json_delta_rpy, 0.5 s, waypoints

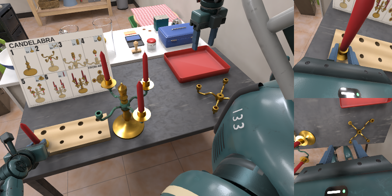R 390 -279 297, 0 0 -100, -34 -94 0, 60. L 637 341 49, 73 -37 -58, -45 -89 0, 27. Base. Camera 91 284 635, 52 -48 -71, -70 -72 -3

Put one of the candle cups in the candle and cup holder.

{"right": {"position": {"x": -0.1, "y": -0.1, "z": 0.0}}, "left": {"position": {"x": 0.6, "y": -0.4, "z": -2.6}, "rotation": {"roll": 0.0, "pitch": -0.1, "yaw": 0.0}, "grip": 0.00}}
